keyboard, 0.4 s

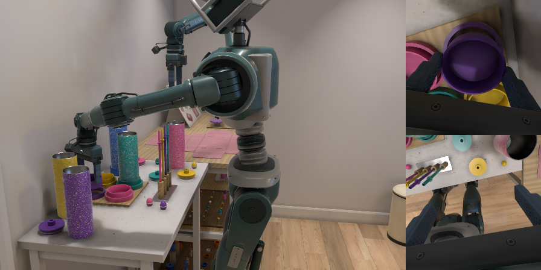R -107 197 1542, 0 100 0, 17 0 99, 110. L -409 506 1331, 0 100 -1, -77 1 64, 83. Base. Camera 587, 0 25 97, 100 0 0

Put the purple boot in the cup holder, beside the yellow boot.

L> f18 x13
